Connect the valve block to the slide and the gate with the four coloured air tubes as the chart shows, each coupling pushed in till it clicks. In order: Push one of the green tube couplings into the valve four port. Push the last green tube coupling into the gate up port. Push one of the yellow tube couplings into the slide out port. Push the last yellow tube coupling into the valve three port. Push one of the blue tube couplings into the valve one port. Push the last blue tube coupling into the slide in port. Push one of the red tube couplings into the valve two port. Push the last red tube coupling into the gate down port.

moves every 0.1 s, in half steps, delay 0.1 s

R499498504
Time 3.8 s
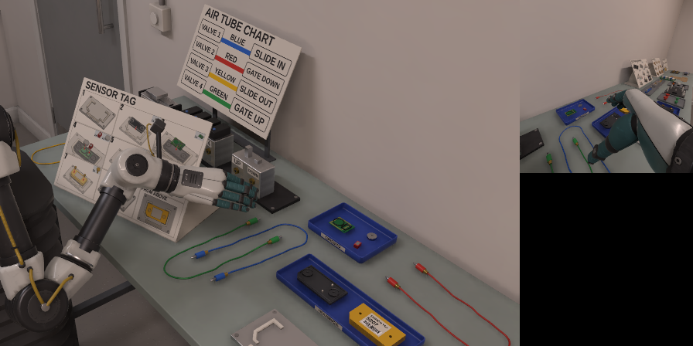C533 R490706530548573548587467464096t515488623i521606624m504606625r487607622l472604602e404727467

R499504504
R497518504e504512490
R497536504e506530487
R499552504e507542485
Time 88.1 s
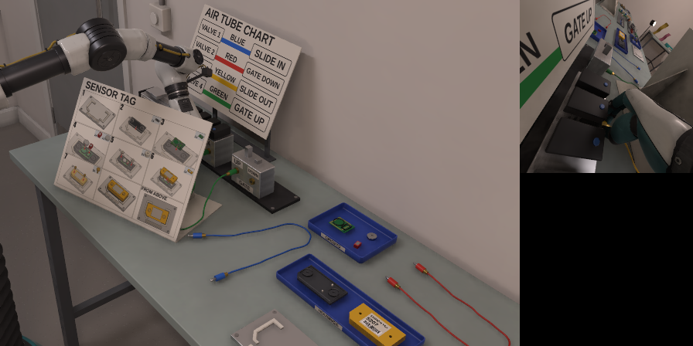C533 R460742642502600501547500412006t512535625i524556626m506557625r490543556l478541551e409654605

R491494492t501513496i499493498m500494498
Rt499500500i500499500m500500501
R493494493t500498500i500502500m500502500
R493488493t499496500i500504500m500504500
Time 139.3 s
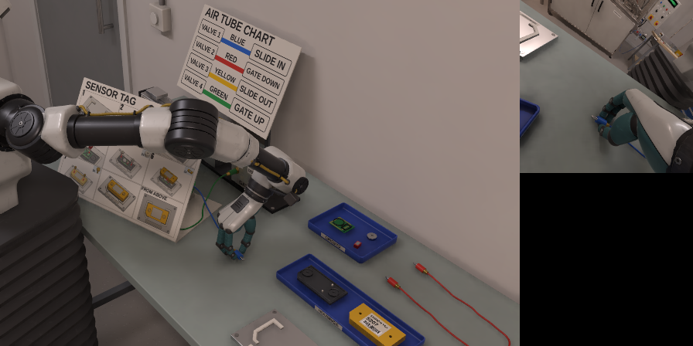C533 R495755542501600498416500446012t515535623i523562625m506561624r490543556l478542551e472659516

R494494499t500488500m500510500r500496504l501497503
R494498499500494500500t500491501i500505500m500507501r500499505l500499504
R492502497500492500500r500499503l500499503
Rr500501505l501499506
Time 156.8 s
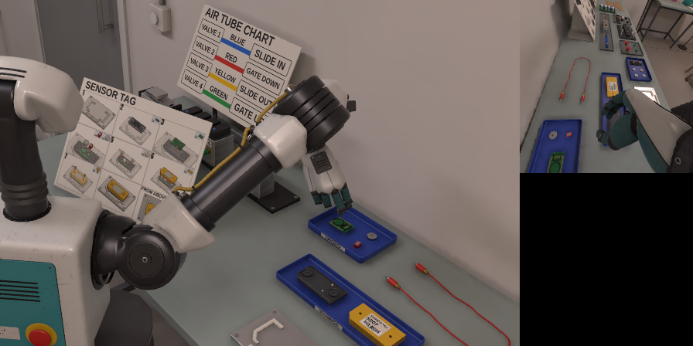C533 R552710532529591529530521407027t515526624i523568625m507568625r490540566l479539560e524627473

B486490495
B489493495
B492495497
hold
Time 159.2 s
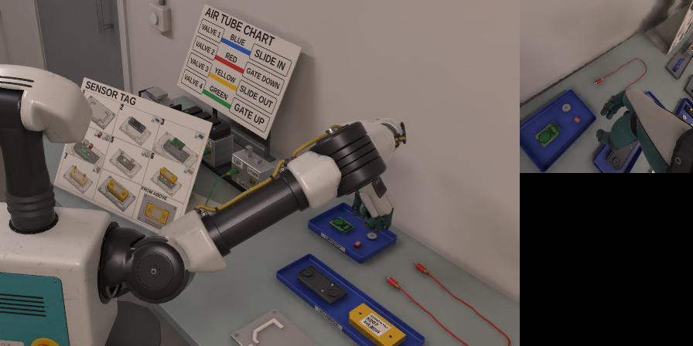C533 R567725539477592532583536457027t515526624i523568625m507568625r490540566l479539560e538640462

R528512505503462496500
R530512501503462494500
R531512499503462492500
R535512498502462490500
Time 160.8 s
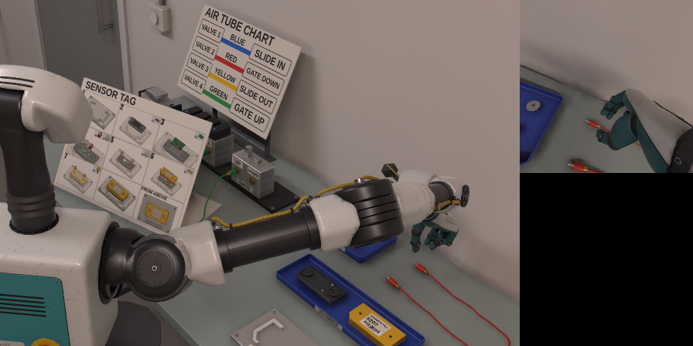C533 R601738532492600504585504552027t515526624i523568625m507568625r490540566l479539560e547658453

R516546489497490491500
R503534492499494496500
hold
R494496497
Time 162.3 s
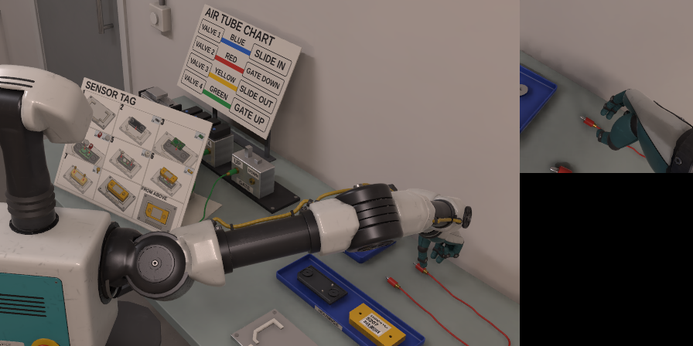C533 R605746530498600502581500558027t515526624i523568625m507568625r490540566l479539560e547662454

hold
R491512507502502500500
R487528514
R487532514
R491522507500500498500
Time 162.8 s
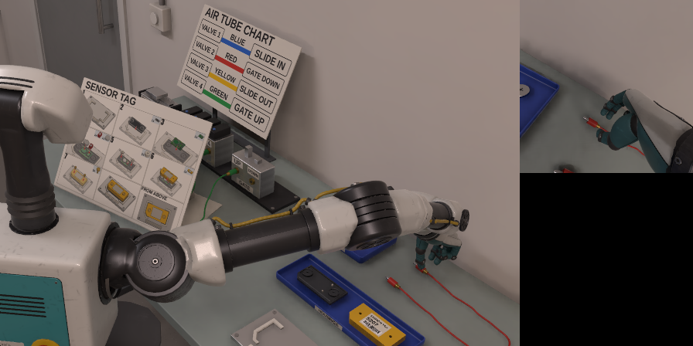C533 R604749531498600502582500557027t515526624i523568625m507568625r490540566l479539560e546662457

R494518501
R494514497
R497506495
hold
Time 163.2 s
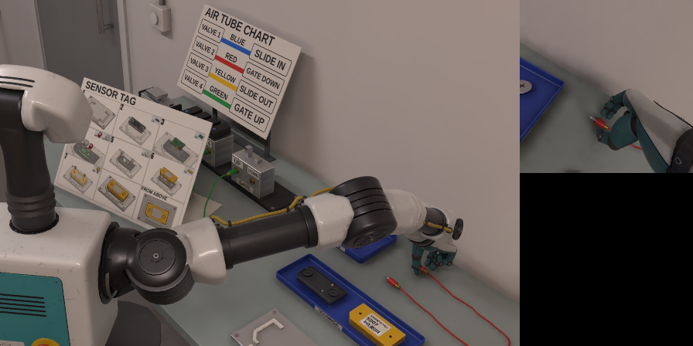C533 R604755533499600502582500558027t515526624i523568625m506568625r490540566l479539560e545664461

R495498495
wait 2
Rt500504500i500495500m500495500
hold
Rt500505500i500495500
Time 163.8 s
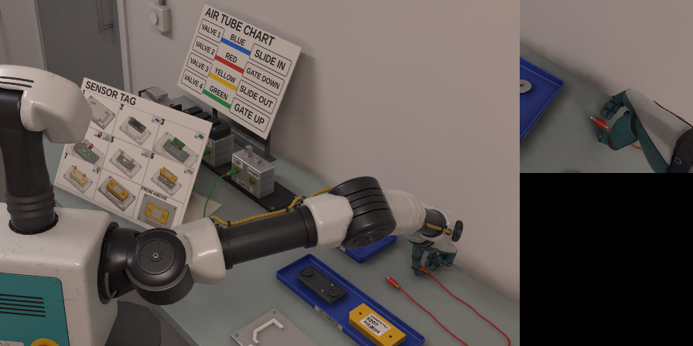C533 R604755533499600503582500558026t515526624i523567625m506567625r490540566l479539560e545665461

Rt500505500i500495500m500495500
Rt500505500i500495500m500495500
Rt500505500i500495500m500495500
Rt500506500i500495500m500495500
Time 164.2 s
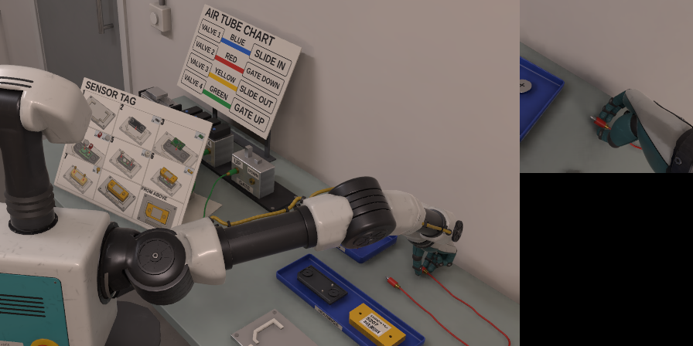C533 R604755533499600502582500558015t515530625i523560626m506560625r490540566l479539560e545665461

Rt500506500i500495500m500495500
Rt500503499i500499500m500495500
R496494497t500505499i500498500m500499500
R495470495500502500500t501512496i499495498m499497498r500500499l500501499
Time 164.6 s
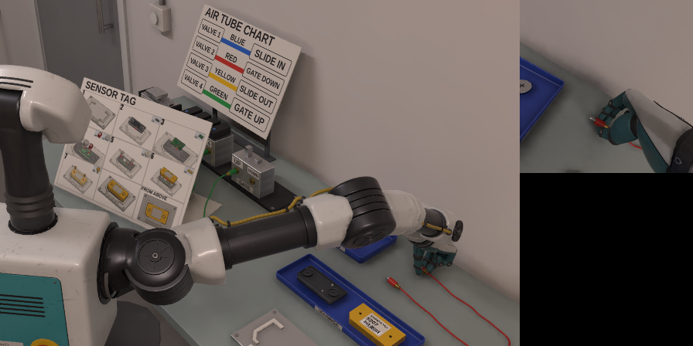C533 R604755533499600502582500557010t515531625i524557626m507555626r490540566l479539560e545664461

R495442491500506502500t502519494i498491496m499494496r500500497l500500497
R495432481499516506500t502522493i498489496m499491495l501500497
R495446469496526511500i498489496r500500497l501500497
R497466461496532513500r500500497l501501497
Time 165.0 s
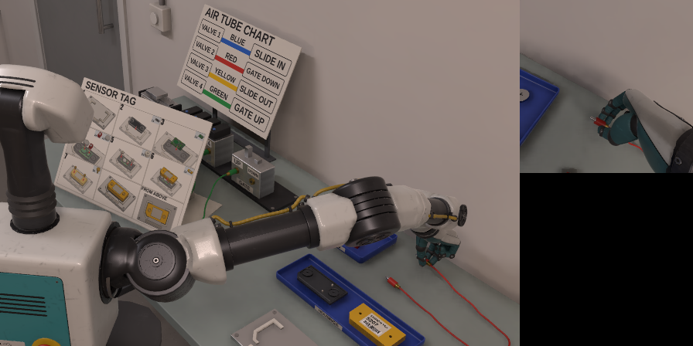C533 R604747532497600502585501553007t515534625i524556626m506555625r490540564l479539557e546661457

R501480460496536511500r500500497
R503488458494536509500r500500497l500500498
R503486460495536507500r500500497l500500498
R505484458495538505500
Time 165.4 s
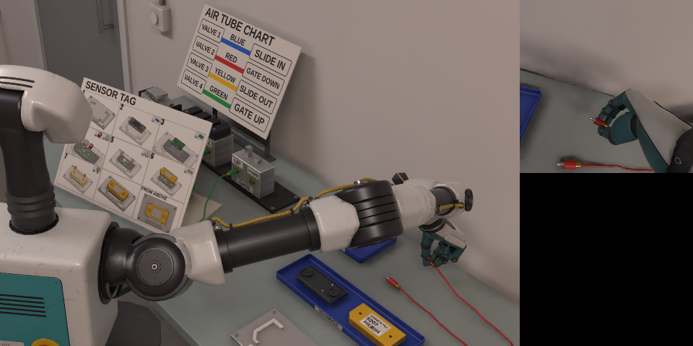C533 R604742524489599501594510531007t515534625i524556626m506555625r490540560l479540554e547659453

R505484458495538503500
R507484457496538501500r500501498l500501498
R507482457496536499500
R509482457496536497500
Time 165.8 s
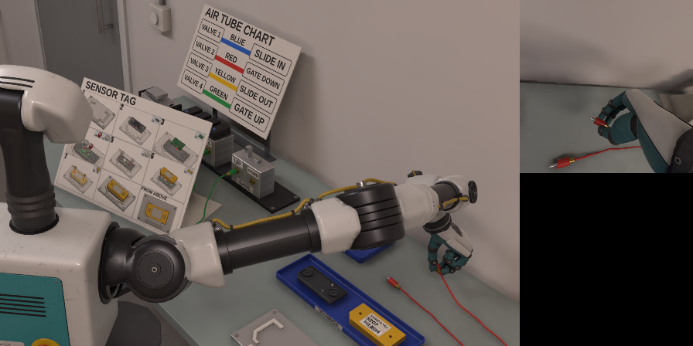C533 R607740516487599502599513504007t515534625i524556626m506555625r491540558l479540552e547659451

R509480457496538497500t503520493r499501499l500501499
R511480457495538495500
R511478459495538493500
R509476459497536493500r500502499
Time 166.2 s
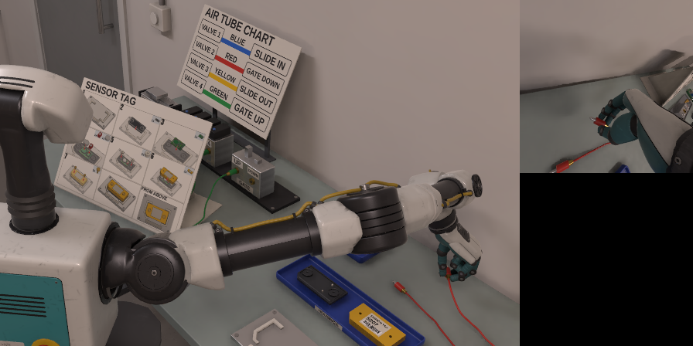C533 R610737508489599503597511478007t515534625i524556626m506555625r490541556l478541551e547658449

R509476459497536491500
R509478457498536489500
R509476457498536489500
R506478463498532489500
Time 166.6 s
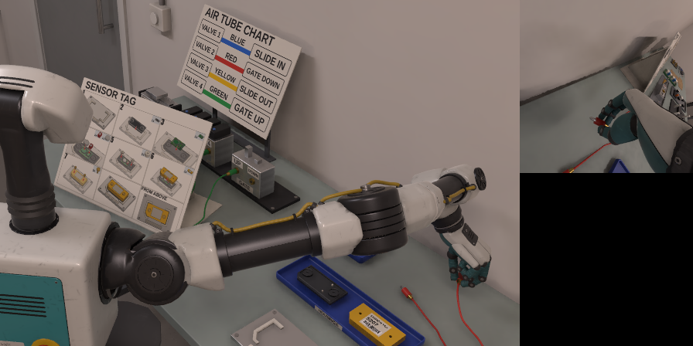C533 R613733500497600504588505453007t515534625i524556626m506555625r490543556l478541551e548658447

R505480468498526489500
R501486480499516494500
hold
R495496495
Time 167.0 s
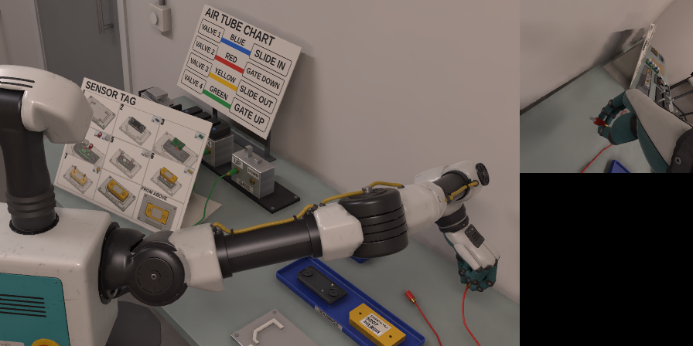C533 R616730494504600503578499438007t515534625i524556626m506555625r490543556l478541551e548658446

hold
hold
B501501500
Ri497488495 B503505499
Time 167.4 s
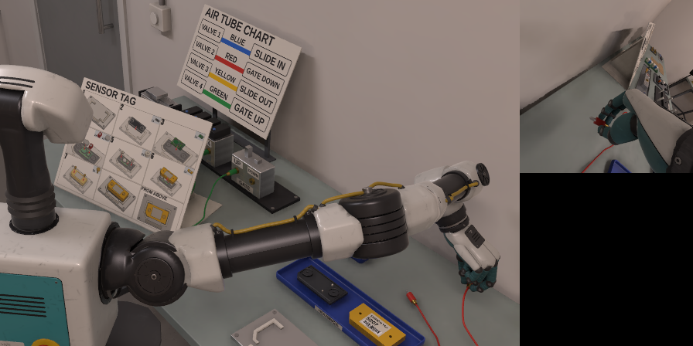C533 R615730494503600503578499437007t515534625i524556626m506555625r490543556l478541551e548658446

B507510497
B512515496
B516520495
B519525494
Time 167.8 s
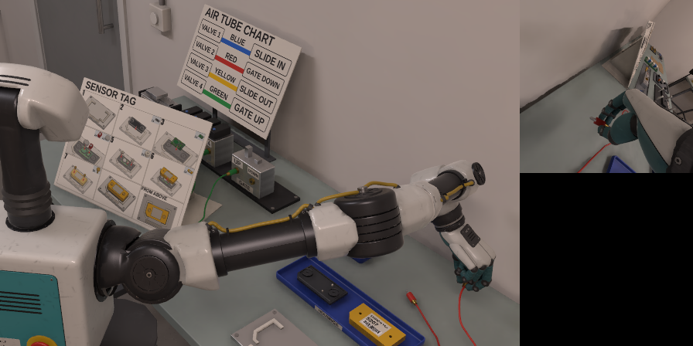C533 R612730496503600503577499437007t515534625i523556626m506555625r490543556l478541551e542658450

B523530493
B527534491
B530539490
B533543489
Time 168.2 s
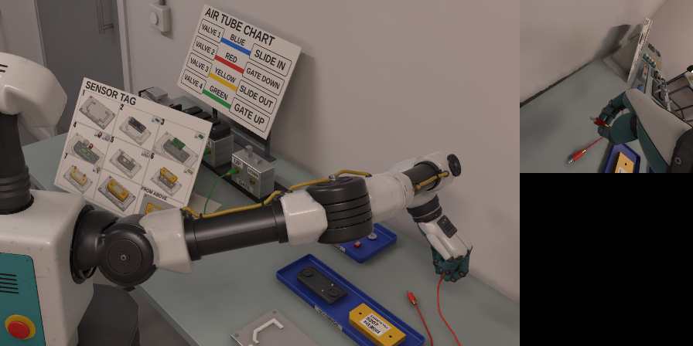C533 R601730503503600503576499435007t515534625i523556626m506555625r490543556l478541551e529658459

B535546489
B538549488
B540552487
B543554486
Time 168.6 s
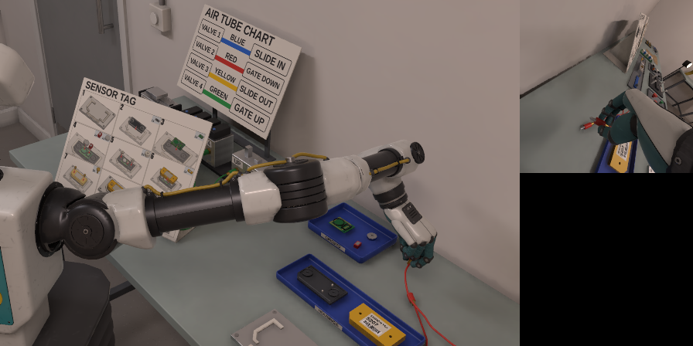C533 R586730512504600503574499433007t515534625i523556626m506555625r490543556l478541551e516658469

B544555486
B545558485
B545559485
B545558486
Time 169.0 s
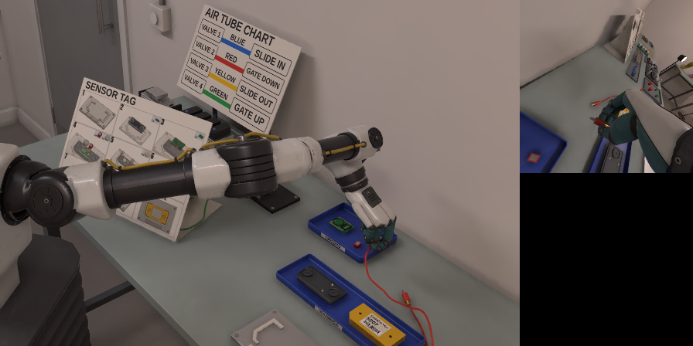C533 R568730525504600503571499430007t515534625i523556626m506555625r490543556l478541551e495658485

B546559485
B546558485
B545557485
B543555486
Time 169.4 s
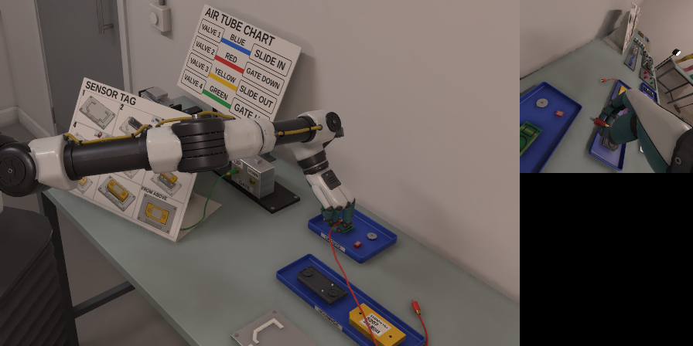C533 R548730540504600502568499426007t514534625i523556626m506555625r490543556l478541551e474658504

B542555486
B541553487
B538549488
B536546489
